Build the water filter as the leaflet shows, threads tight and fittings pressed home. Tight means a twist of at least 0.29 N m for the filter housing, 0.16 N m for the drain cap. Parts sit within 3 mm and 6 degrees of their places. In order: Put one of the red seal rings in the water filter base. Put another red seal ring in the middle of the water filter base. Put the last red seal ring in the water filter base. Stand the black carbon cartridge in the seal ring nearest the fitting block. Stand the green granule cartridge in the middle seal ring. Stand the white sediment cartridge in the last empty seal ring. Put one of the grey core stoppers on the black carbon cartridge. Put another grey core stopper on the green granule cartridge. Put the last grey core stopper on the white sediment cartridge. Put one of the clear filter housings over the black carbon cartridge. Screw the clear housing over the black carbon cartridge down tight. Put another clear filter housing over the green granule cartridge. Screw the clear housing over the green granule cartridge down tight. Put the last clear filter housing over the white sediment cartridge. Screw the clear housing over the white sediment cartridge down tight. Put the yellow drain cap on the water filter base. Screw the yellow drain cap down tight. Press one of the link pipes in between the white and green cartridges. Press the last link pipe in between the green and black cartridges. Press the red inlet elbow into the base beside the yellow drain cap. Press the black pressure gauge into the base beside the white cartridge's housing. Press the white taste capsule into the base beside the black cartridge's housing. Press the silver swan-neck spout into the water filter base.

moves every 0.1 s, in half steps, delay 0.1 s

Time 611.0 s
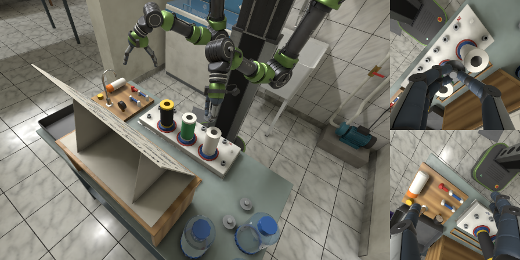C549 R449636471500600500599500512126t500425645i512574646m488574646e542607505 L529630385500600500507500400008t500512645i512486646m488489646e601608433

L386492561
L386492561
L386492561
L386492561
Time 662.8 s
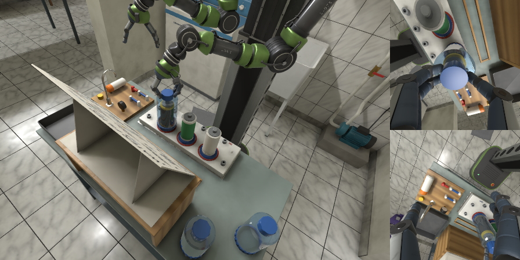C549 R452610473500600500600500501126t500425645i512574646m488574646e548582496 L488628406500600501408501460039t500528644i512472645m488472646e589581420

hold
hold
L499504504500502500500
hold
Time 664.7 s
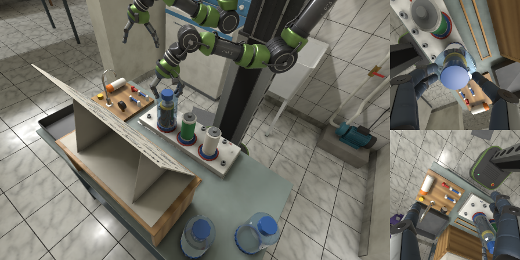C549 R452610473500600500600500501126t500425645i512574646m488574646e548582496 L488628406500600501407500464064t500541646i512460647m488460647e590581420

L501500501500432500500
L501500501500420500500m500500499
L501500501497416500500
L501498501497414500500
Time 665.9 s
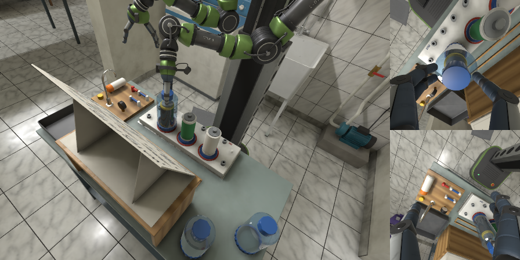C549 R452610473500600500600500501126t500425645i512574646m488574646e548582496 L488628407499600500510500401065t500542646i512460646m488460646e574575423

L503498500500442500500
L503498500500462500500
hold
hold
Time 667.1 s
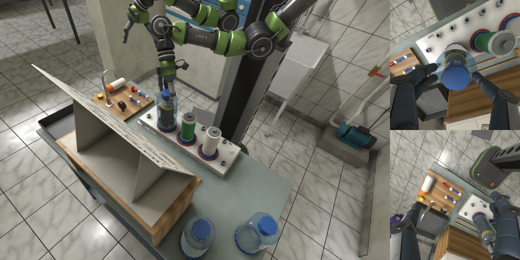C549 R452610473500600500600500501126t500425645i512574646m488574646e548582496 L488628406500600500541500409065t500541646i512460646m488460646e568572423

hold
Lt500495499i500505500m500505500
hold
Lt500495500i500505500
Lt500495500i500505500m500505500
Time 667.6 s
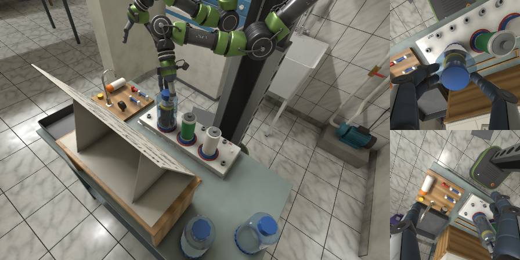C549 R452610473500600500600500501126t500425645i512574646m488574646e548582496 L488628406500600500541500409057t500537645i512463646m488464646e568572423

Lt500495500i500505500m500505500
Lt500495500i500505500
Lt500495500i500505500m500504500
Lt500501500i500505500m500504500
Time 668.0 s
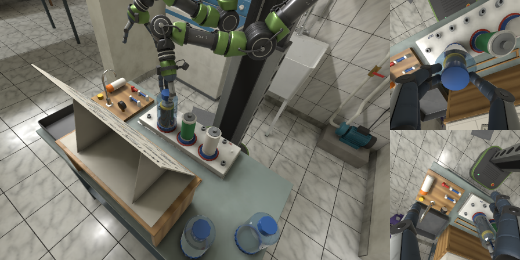C549 R452610473500600500600500501126t500425645i512574646m488574646e548582496 L488628406500600500541500409047t500532645i512469647m488468646e568572423

Lt500501500i500505500m500504500
Li500501500m500504500
Lm500504500
L503500500i500499500m500504500
Lt500496500i500503500m500502500
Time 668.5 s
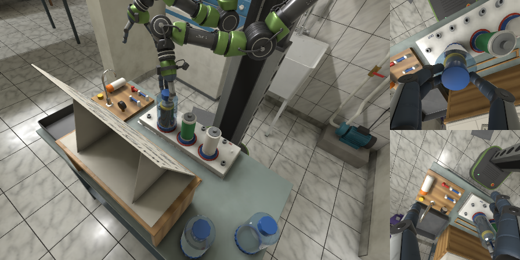C549 R452610473500600500600500501126t500425645i512574646m488574646e548582496 L488628406500600500541500409043t500533645i512472647m488473647e568572423

Lt500490498i500508498m500505499
Lt500485496i500512497m500510497
Lt500485496i500512497m500511497
Lt500485496i500513497m500512497
L504500501500504500500
L504500501500512500500
L504500501500520500500
L504500501500528500500
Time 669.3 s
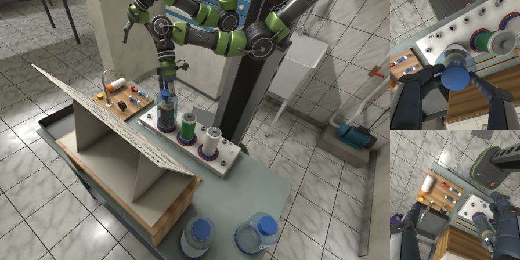C549 R452610473500600500600500501126t500425645i512574646m488574646e548582496 L488628406499600500540500408040t500531645i512473646m488474646e568572423

L504500501500538500500
L504500501499552501500
L503500500499564501500
L503500500499570501500
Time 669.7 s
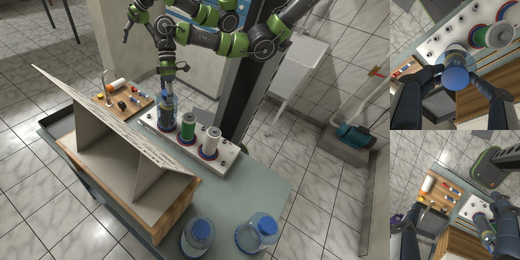C549 R452610473500600500600500501126t500425645i512574646m488574646e548582496 L488628406500600501522501402040t500531645i512473646m488474646e571574423

L503500500499572501500
L503500500499572501500
L503500500499574501500
L503500500499574501500
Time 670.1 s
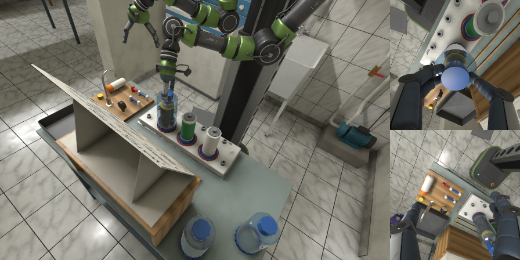C549 R452610473500600500600500501126t500425645i512574646m488574646e548582496 L488628406500600501484501401040t500531645i512473646m488474646e578577423

L503500500499574501500
L503500500499574501500
L503500500499574501500
L503500500499572501500
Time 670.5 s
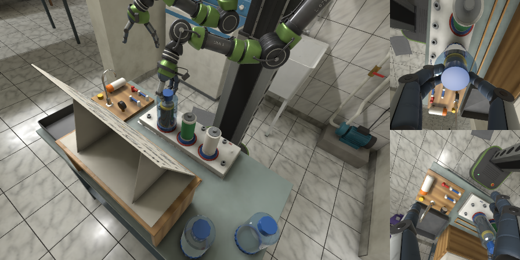C549 R452610473500600500600500501126t500425645i512574646m488574646e548582496 L488628406500600501447500415040t500531645i512473646m488474646e584579422

L503500500500572500500
L501500501501572501500
L501500501500568503500
L501500501500556503500
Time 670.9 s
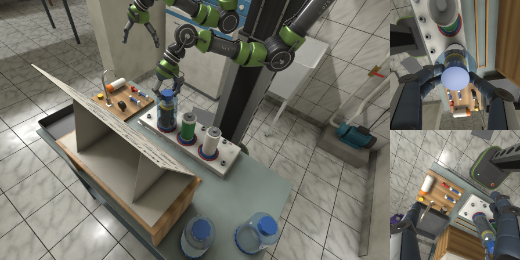C549 R452610473500600500600500501126t500425645i512574646m488574646e548582496 L488628406501600500418501442040t500531645i512473646m488474646e588581421

L501500501500540503500
L500500500500524500500
hold
hold
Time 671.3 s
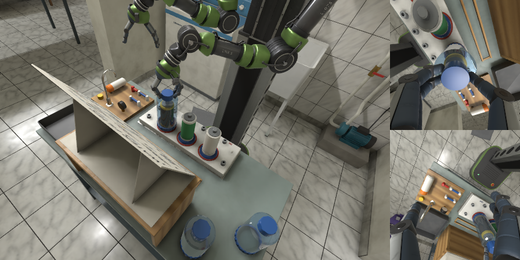C549 R452610473500600500600500501126t500425645i512574646m488574646e548582496 L488628406500600500406500465040t500531645i512473646m488474646e590581420

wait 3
Lt500493499i500507499m500506499
Lt500501500i500501500m500501500
Lt500502500i500499500m500499500
Lt500503500i500497500m500498500
L503500500t500503500i500496500m500497500
Lt500507500i500490500m500490500
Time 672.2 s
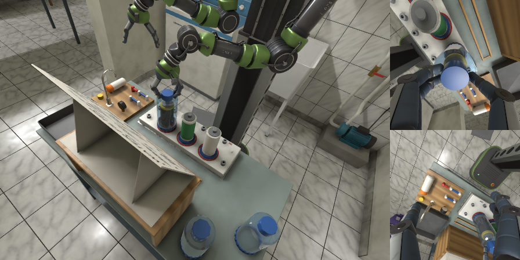C549 R452610473500600500600500501126t500425645i512574646m488574646e548582496 L488628406501600501406501467045t500533645i512471646m488472647e590581420

Li500488500m500486500
Lt500505501i500487500m500486500
Li500490500m500489500
hold
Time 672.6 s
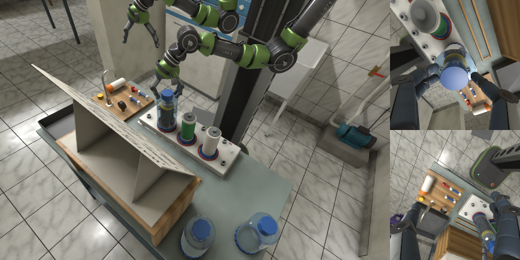C549 R452610473500600500600500501126t500425645i512574646m488574646e548582496 L488628406500600501406501467062t500539645i512460646m488460647e590581420

Lt500502500i500501500m500501500
Li500504500m500504500
Lt500502500m500505500
Li500503500
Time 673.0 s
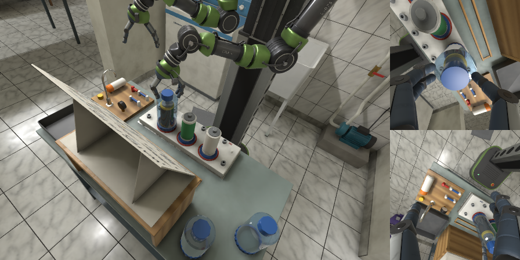C549 R452610473500600500600500501126t500425645i512574646m488574646e548582496 L488628406500600500406500467066t500540645i512457646m488457647e590581420

hold
Li500502500
Lt500499500m500502500
L501498501499492501500
L501498501499480501500i500503500
L501498501499462501500m500503500
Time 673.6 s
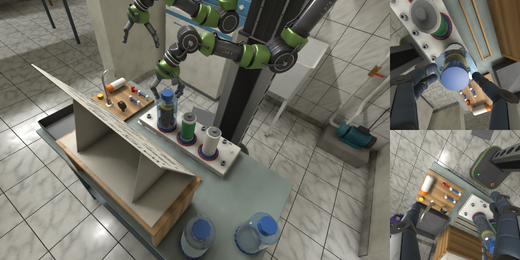C549 R452610473500600500600500501126t500425645i512574646m488574646e548582496 L488628406501600500406501466066t500541646i512459646m488459647e590581420

L501498501501442501500
L501500501500426500500i500501500
L501500501500418500500m500501500
L501500501499414501500i500499500m500499500
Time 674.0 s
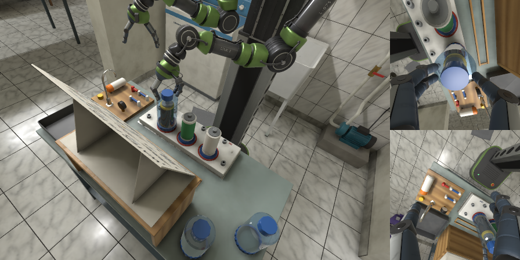C549 R452610473500600500600500501126t500425645i512574646m488574646e548582496 L488628406500600501418501443063t500541646i512461646m488461647e588581421

L501498501499412501500
L501498501499412501500
L503500500499412499500m500499500
L501500501499412499500
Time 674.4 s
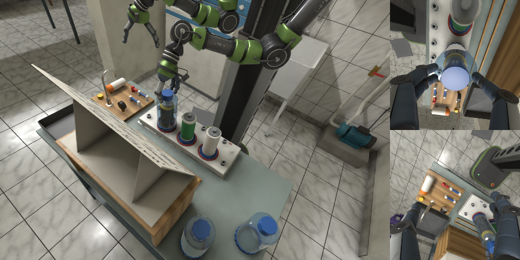C549 R452610473500600500600500501126t500425645i512574646m488574646e548582496 L488628406500600501453501412063t500541646i512461646m488460646e583579422

L501498501499412499500
L501498501497412500500
L503500500499412501500
L503500500500420500500
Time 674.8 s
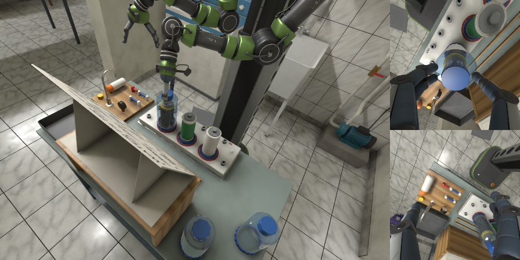C549 R452610473500600500600500501126t500425645i512574646m488574646e548582496 L488628406500600500498500400064t500541646i512461646m488460646e575576423

L503500500500432500500
L503500500499452499500i500499501
hold
hold
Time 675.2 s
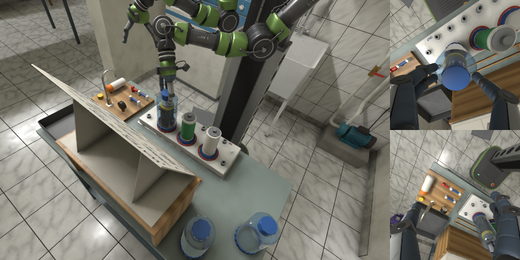C549 R452610473500600500600500501126t500425645i512574646m488574646e548582496 L488628406499600500536500407064t500541646i512461646m488460646e569572423

L503500500500496500500i500498500
hold
hold
L503500500500500500500t500496500i500504500m500504500
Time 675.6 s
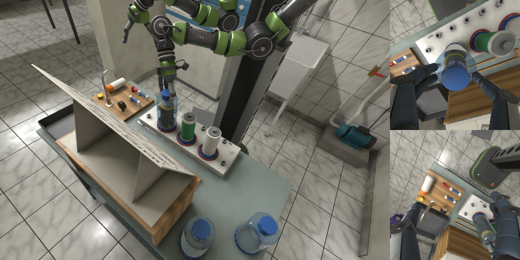C549 R452610473500600500600500501126t500425645i512574646m488574646e548582496 L488628406500600500541500409064t500541646i512460646m488460646e568572423

Lt500495500i500505500m500505500
L503500500t500495500
Lt500495500i500505500m500505500
Lt500495500i500505500m500505500
Lt500495500i500505500m500505500
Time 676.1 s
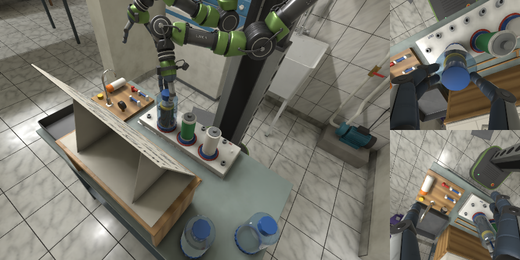C549 R452610473500600500600500501126t500425645i512574646m488574646e548582496 L488628406500600500541500409055t500536646i512463647m488464646e568572423

Lt500499500i500505500m500505500
Li500505500m500505500
Lt500501500i500505500m500505500
Li500505500m500505500
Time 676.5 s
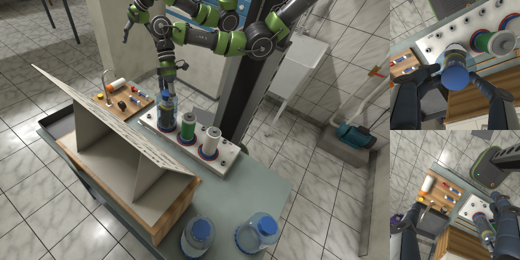C549 R452610473500600500600500501126t500425645i512574646m488574646e548582496 L488628406500600500542500409048t500533646i512465647m488470647e568572423

Li500505500m500505500
L503500500500502500500i500505500m500499500
L503502500500508500500i500505500m500499500
L503504500500516500500i500505500
L503504500500524500500i500505500
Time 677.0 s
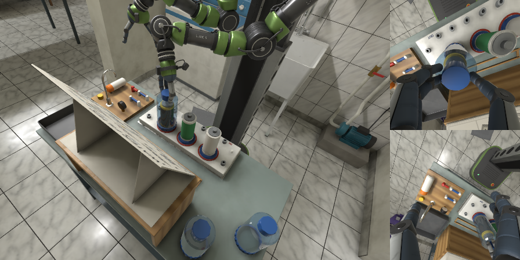C549 R452610473500600500600500501126t500425645i512574646m488574646e548582496 L488628406500600500541500409046t500534646i512470647m488472647e568572423

L503504500500532500500i500505500
L503504500500546500500i500506500
L504504498499558501500
L504504498499568501500i500506500
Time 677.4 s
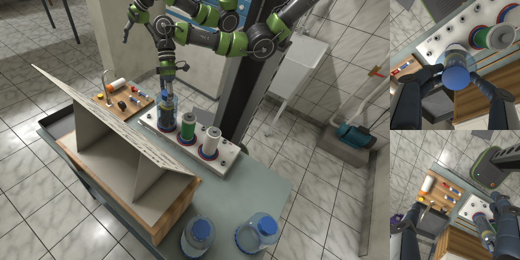C549 R452610473500600500600500501126t500425645i512574646m488574646e548582496 L488628406500600500526500403045t500534646i512472647m488472647e570573423

L504504498499572501500
L504504498499574501500
L504504498499574501500i500503499
L504504498499574501500t500494499i500506498m500505499
